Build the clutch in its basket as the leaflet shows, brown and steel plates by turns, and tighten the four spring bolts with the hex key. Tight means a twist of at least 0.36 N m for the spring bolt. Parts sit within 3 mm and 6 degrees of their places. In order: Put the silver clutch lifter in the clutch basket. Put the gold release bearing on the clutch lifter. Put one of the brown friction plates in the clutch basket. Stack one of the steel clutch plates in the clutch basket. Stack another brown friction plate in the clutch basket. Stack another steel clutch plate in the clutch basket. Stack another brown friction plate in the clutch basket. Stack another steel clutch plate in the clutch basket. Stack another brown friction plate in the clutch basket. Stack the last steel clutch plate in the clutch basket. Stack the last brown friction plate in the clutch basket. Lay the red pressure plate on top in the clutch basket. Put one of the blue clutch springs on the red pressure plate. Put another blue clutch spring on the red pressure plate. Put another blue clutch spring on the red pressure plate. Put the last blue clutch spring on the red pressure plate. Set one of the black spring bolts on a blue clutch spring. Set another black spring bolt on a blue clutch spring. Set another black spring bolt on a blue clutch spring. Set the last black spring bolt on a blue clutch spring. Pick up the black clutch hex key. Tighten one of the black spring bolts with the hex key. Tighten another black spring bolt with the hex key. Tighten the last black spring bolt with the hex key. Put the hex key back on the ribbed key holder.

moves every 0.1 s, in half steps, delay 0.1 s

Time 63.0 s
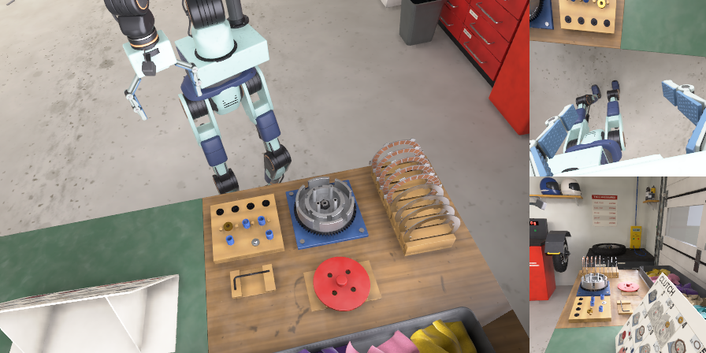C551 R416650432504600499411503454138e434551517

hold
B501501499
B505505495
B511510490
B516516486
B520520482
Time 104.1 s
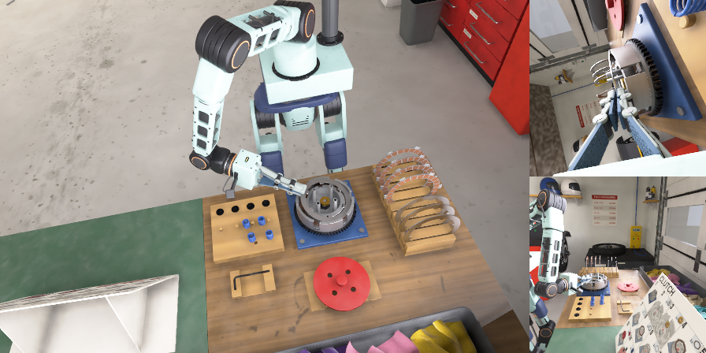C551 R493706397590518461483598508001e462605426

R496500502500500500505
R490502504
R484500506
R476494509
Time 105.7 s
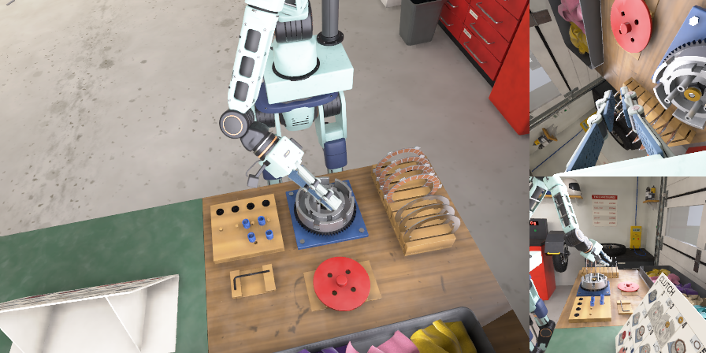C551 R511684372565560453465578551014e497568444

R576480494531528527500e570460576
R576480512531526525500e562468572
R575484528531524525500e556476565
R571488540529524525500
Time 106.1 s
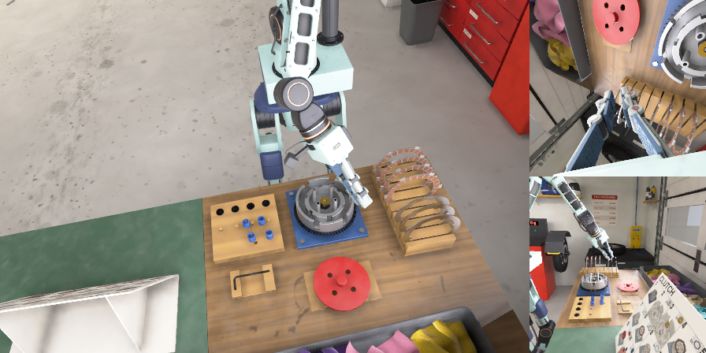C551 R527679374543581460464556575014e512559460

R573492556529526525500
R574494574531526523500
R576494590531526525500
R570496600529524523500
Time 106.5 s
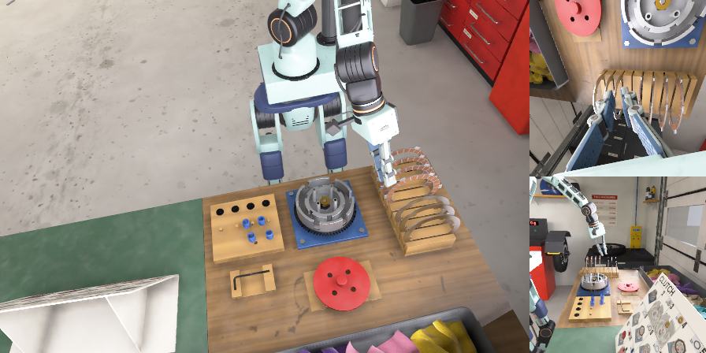C551 R543676389521594474472532591014e524557473

R565498608529522523500e553506551
R559504609528520521500e549510545
R554514601524518517500e545514533
R536538571518512512500e544518511
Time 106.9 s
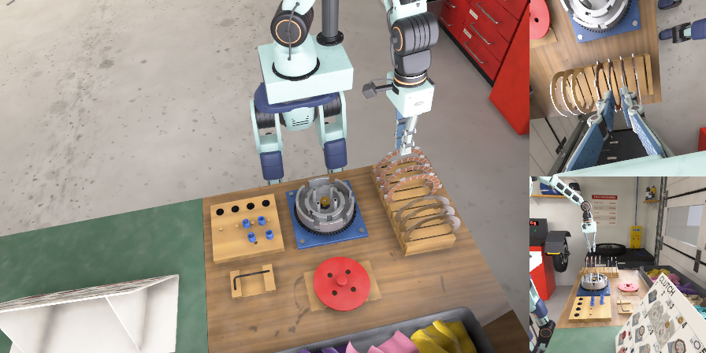C551 R557675412502599490483510598014e535557484

R519558538512506506500e544524491
R508554514
R502538504
R498526500
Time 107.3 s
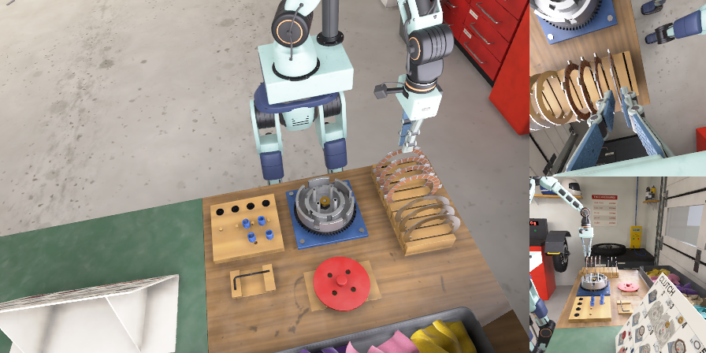C551 R561685420498600497487503599014e543562485

R498516500
R498508500
hold
R500500500
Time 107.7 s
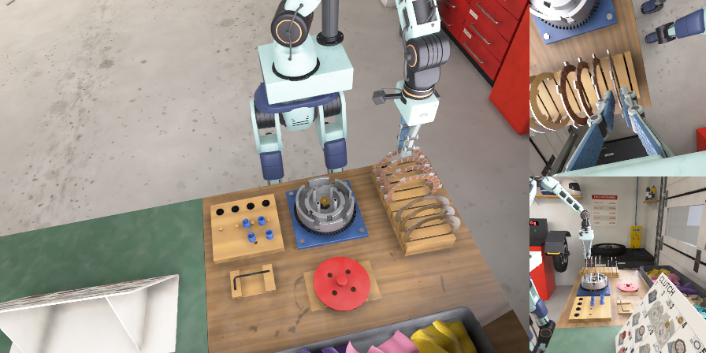C551 R561688419498600497487503599014e545563483

hold
R500500500500500500486
hold
hold
hold
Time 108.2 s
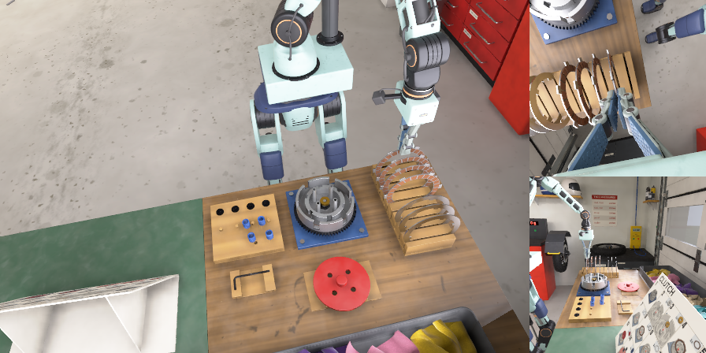C551 R561688419498600497487503599003e545563483

hold
hold
R500492500
R500472500
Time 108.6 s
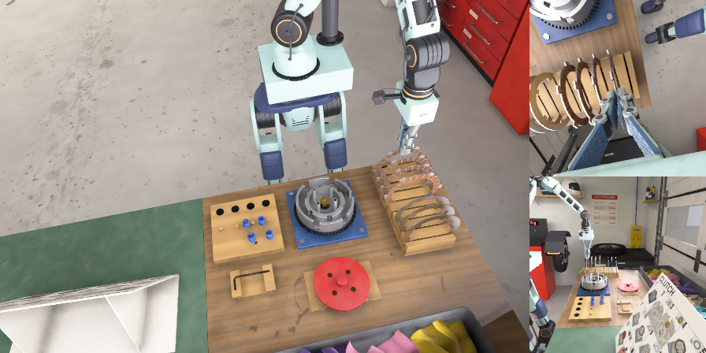C551 R561688420498600497487503599002e545563483

R502444500
R500408500
R500386498
R500378500
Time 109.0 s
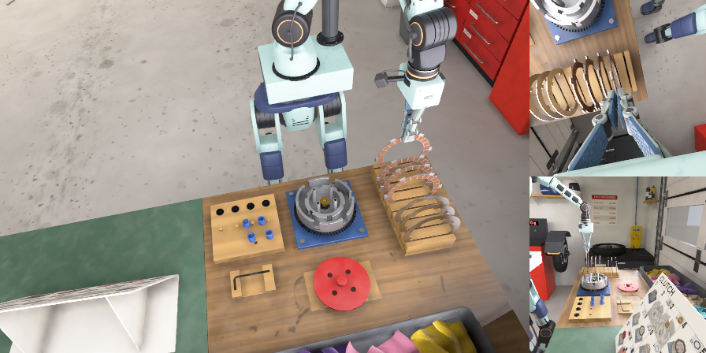C551 R561672419498600496487503599002e539559487

R500380498
R492398492
R488428486
R488452484
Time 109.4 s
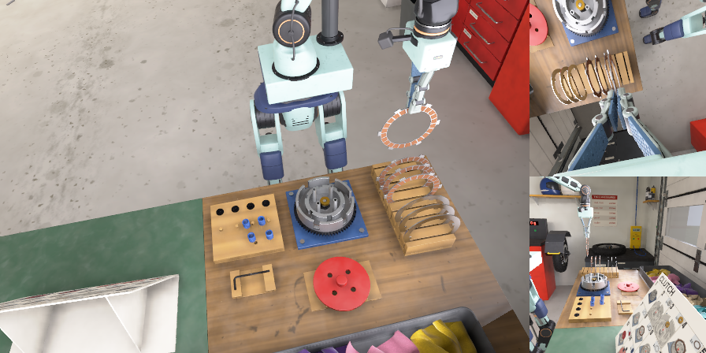C551 R560649418498600496487503599002e527553491

R490476488
R496490494
hold
hold
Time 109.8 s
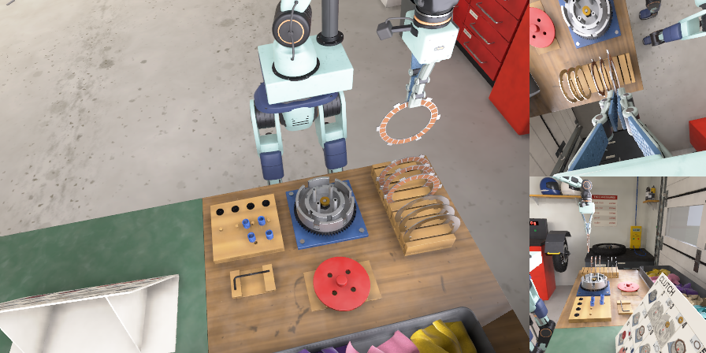C551 R559644416498600497487503599002e525553490

R490504482496498498500
R477506459490492494500
R462512431484486486500
R450516411476484481500
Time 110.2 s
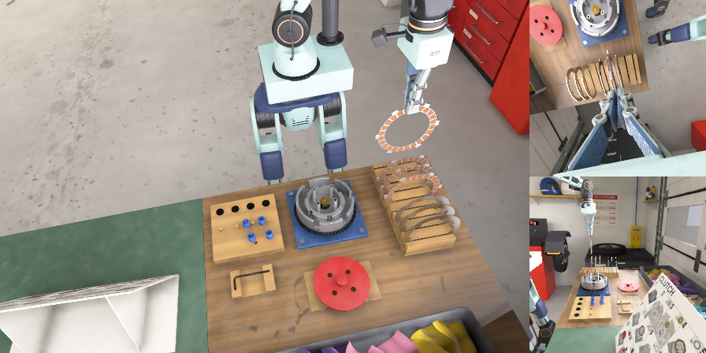C551 R556645410502600492483508598002e525553490

R440520397472480479500
R436522398471478477500
R432526406467476475500
R428528418465474475500
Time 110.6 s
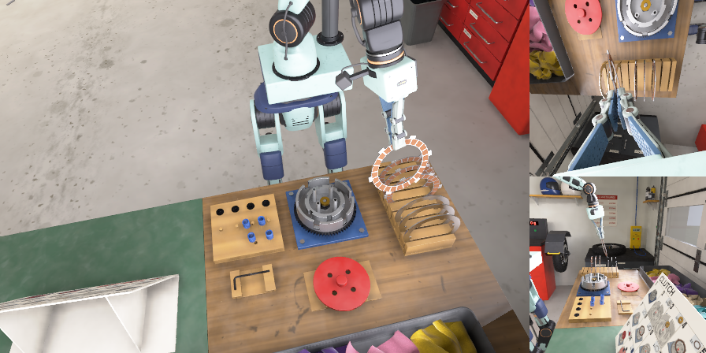C551 R542651387521594475472530591002e520553484

R428530436467476475500
R429534450467476475500e477510451
R427536466465476475500e477514443
R428538482467476475500
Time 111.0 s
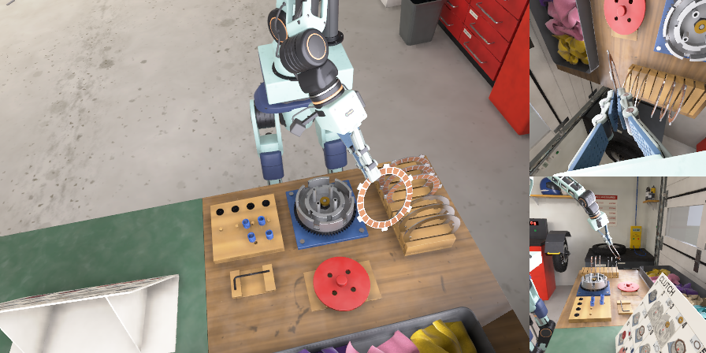C551 R527659373544580459464558574002e515554474

R430542500467476475500
R430544514467474475500
R431546534467474475500
R431550550465474473500
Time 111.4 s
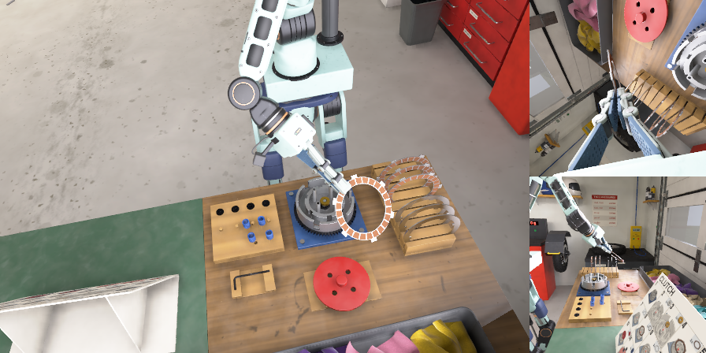C551 R512669373566558452466580549002e507560457

R432550568465474473500
R436552582469474475500
R442554591471476477500
R450558587474478481500e387592451
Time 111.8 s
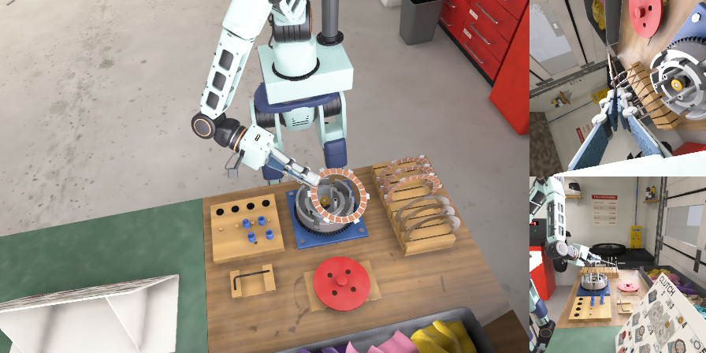C551 R499680387584531454477595522002e489576436

R464568563482482486500e389580475
R483572532492490494500e420568486
R496566512
R502548504500500502500
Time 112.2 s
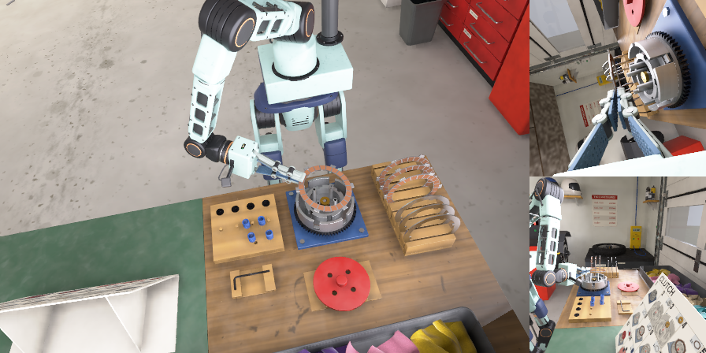C551 R493695398590518460484598508002e467595429

R502532502
R500522500
R498510500
R500504500
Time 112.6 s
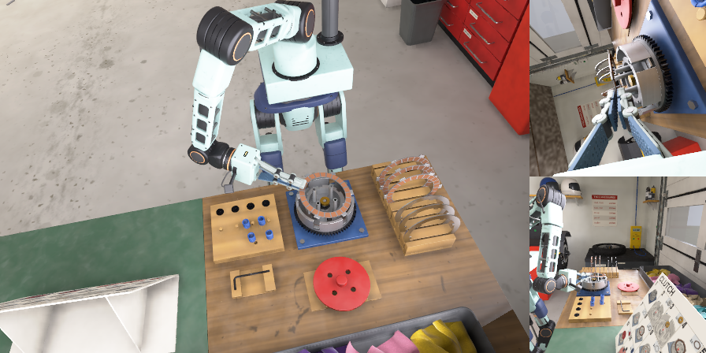C551 R493701398590518460484598508002e464601427

hold
hold
R498504500
R498510500
R500514498
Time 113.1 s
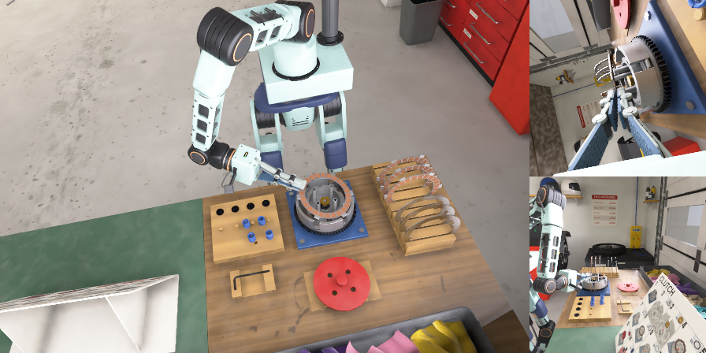C551 R493702398590518460483598508002e464602427

R500514498
R500512500
R500510500
R502506500
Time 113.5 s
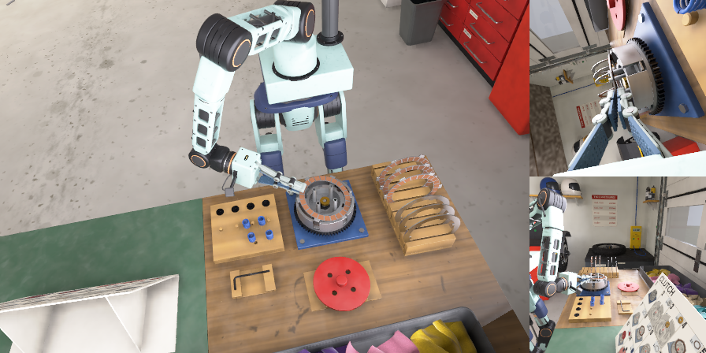C551 R493705398590518460484598508002e463605426

R502504498
hold
hold
hold
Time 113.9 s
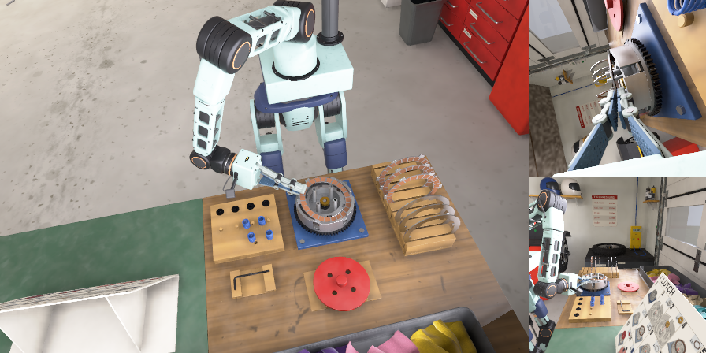C551 R493706398590518460484598508002e463605425

R500500500500500500514
hold
R496500502500500500503
R492500504
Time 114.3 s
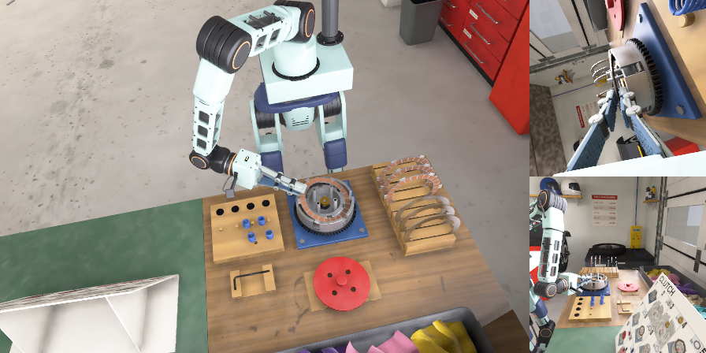C551 R493705398590518460484598508015e463605425

R484498506
R476496509
R476484509
R482466508
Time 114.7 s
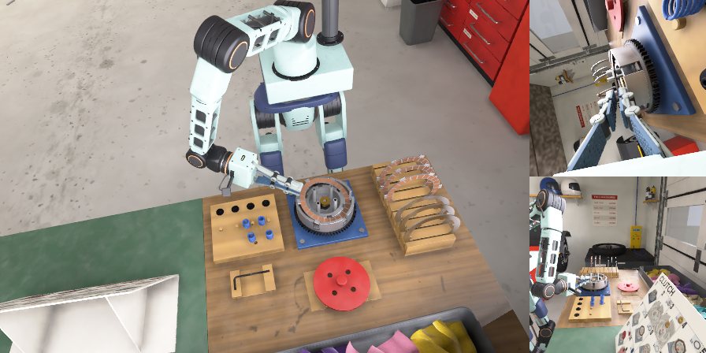C551 R490705399590518460484598508007e461605426

R500446492504504504500e507436530
R525434467512510512500e541400539
R549436441518518520507e585384540
R568454422523526527500
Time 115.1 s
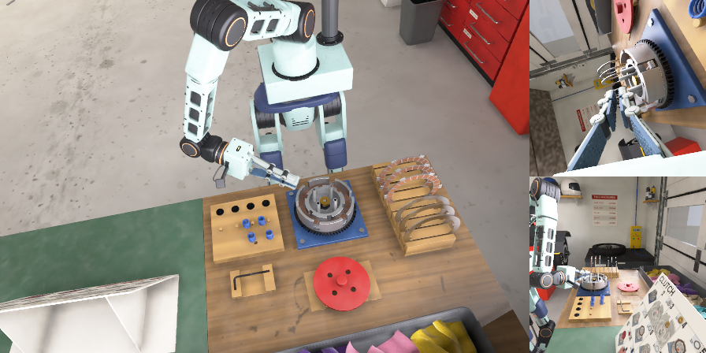C551 R489694397587524458480597513007e464592432

R578468416529530531500
R578474424529530531500
R580476434529532531500
R581478444529532533500
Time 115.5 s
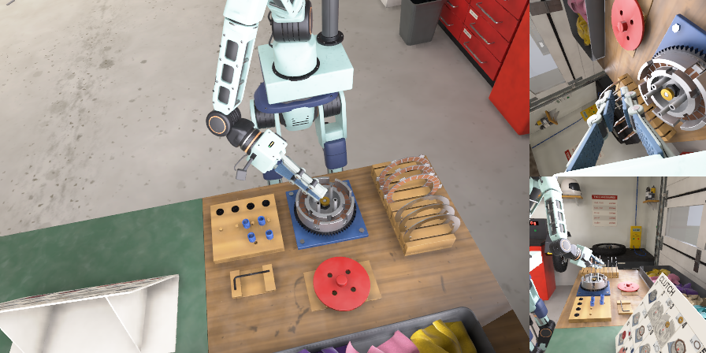C551 R504686381570550449465586537014e490569444

R581480456527530531500
R573484468523528529500
R567484474523526527500
R566484482521524525500e567494534
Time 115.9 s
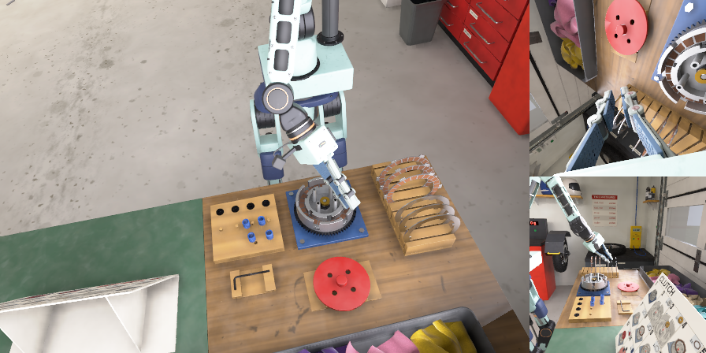C551 R520682372544574449459567562014e506558460

R564488486519522522500e583506524
R562492491518522520500e594516518
R564494498519524522500
R572492504521524525500
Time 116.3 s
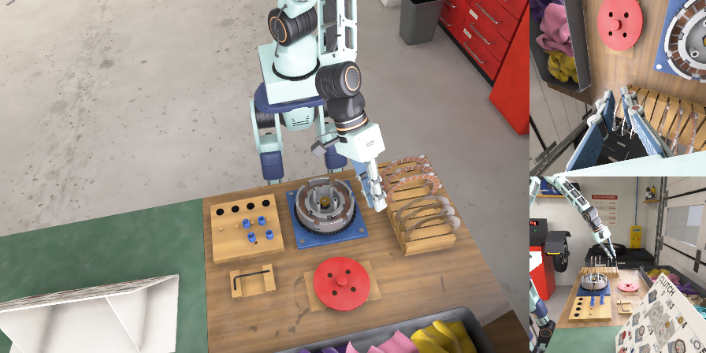C551 R534678370522587456460549578014e523559466

R582494512525526527500
R590496520527530529500
R595498530527532531500
R595500538527532531500
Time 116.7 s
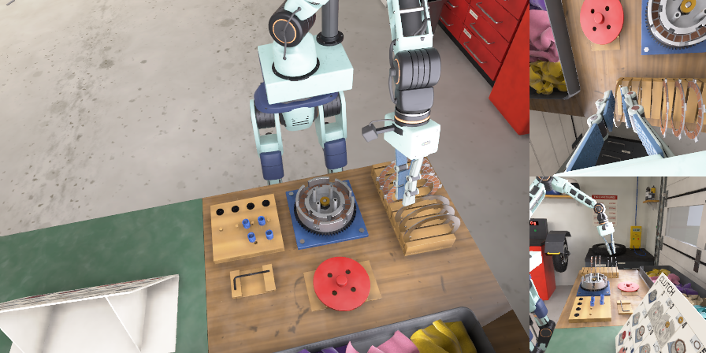C551 R551675373497596471469526592014e549571469

R583518540525528529500
R559548531520518520500
R534564519512510508500
R512558508
